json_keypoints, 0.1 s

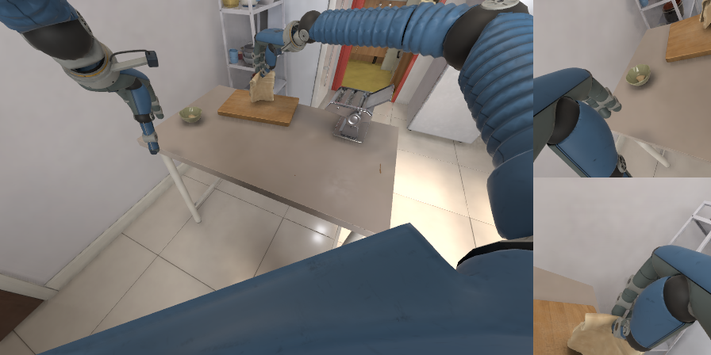R 999 -309 179, 41 9 -91, 86 30 42, 0, tips 28 65 196, 38 92 200, 7 90 199, -22 86 194. L 697 135 167, 0 0 -100, -100 0 0, 154, tips 26 17 196, 37 -167 198, 7 -168 200, -22 -169 194. Camera 96 -28 521, 63 -21 -75, -32 -95 0
{"right": {"points": [950.3, -319.8, 288.1, 990.8, -312.0, 174.9, 1008.1, -306.1, 183.3], "thumb": [27.9, 64.7, 196.0], "index": [37.6, 91.5, 200.1], "middle": [7.2, 89.8, 199.4], "ring": [-22.2, 85.6, 193.8]}, "left": {"points": [697.3, 135.3, 287.0, 610.3, 135.5, 167.2, 783.9, 135.5, 166.8], "thumb": [26.4, 17.3, 196.4], "index": [37.1, -167.1, 198.5], "middle": [7.1, -167.7, 199.6], "ring": [-22.1, -168.5, 193.7]}}

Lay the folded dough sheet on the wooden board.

{"right": {"points": [945.7, -321.2, 286.6, 987.8, -305.7, 174.8, 1003.6, -297.3, 183.8], "thumb": [29.4, 84.7, 188.8], "index": [36.5, 76.0, 194.6], "middle": [7.7, 82.8, 195.9]}, "left": {"points": [697.1, 135.3, 287.0, 610.1, 135.4, 167.1, 783.7, 135.4, 166.9]}}
